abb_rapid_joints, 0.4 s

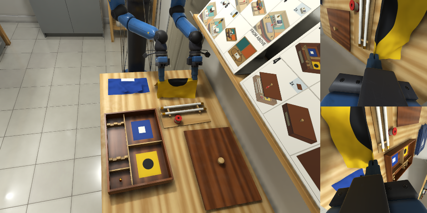R joints -36 9 88 -25 -67 -47, 552 20 910, 62 -3 -78, 78 -4 62, 2. L joints 2 -2 100 3 -60 -96, 562 220 910, 62 -3 -78, -78 4 -62, 2. Torso joints 776. Base. Camera 1244 -258 1619, -56 25 -79, 24 96 13
T_ROB_R: MoveAbsJ [-36.0,8.8,87.6,-25.2,-66.7,-47.1], vmax, fine, tool0;
T_ROB_R: g_MoveTo 1.8;
T_ROB_L: MoveAbsJ [1.9,-2.1,100.3,3.5,-60.0,-95.7], vmax, fine, tool0;
T_ROB_L: g_MoveTo 1.8;
Set_torso [775.6];
Set_base [0.0,0.0,0.0];

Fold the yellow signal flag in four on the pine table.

T_ROB_R: MoveAbsJ [-39.7,4.2,91.0,-34.8,-61.4,-39.8], vmax, fine, tool0;
T_ROB_R: g_MoveTo 0.0;
T_ROB_L: MoveAbsJ [2.7,-8.0,104.1,5.7,-48.9,-97.5], vmax, fine, tool0;
T_ROB_L: g_MoveTo 0.0;
Set_base [-0.1,0.0,0.0];
